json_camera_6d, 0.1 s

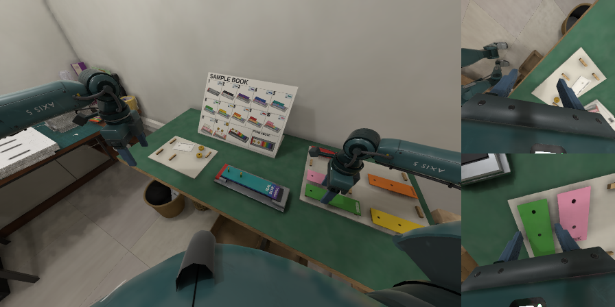R 319 128 518, 0 73 69, 44 -62 65, 65. L -297 -4 494, 0 73 69, -1 -69 73, 80. Base. Camera 1366, 0 -73 -68
{"right": {"position": [0.319, 0.128, 0.518], "rotation": [-0.899, -0.299, 0.319, 0.437, -0.619, 0.653], "gripper": 0.065}, "left": {"position": [-0.297, -0.004, 0.494], "rotation": [-1.000, 0.012, -0.007, -0.013, -0.687, 0.727], "gripper": 0.080}, "base": [0.000, 0.000, 0.000]}

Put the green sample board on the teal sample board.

{"right": {"position": [0.319, 0.137, 0.526], "rotation": [-0.899, -0.300, 0.319, 0.437, -0.619, 0.652], "gripper": 0.065}, "left": {"position": [-0.297, -0.004, 0.494], "rotation": [-1.000, 0.012, -0.007, -0.013, -0.687, 0.727], "gripper": 0.080}, "base": [0.000, 0.000, 0.000]}
